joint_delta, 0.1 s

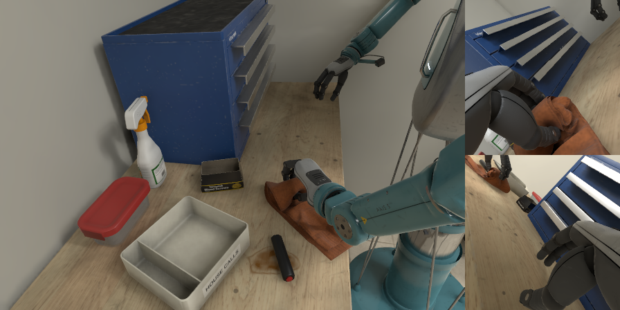R joints 65 49 -108 100 2 4 58, 405 -94 62, 15 36 -92, 36 85 39, 51, tips 15 14 124, 21 79 125, 4 79 125. L joints -25 74 -34 100 50 39 -5, 312 348 44, 55 -28 -79, -64 46 -61, 27, tips 15 -25 124, 21 -68 126, 4 -68 126. Torso joints 467. Base. Camera 95 837 512, 51 -64 -57, -82 -57 -9

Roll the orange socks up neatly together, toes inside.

Rt500499500i500500501m500500500 L519450484441452586531499t500500500i500500500m500501500 B500500500
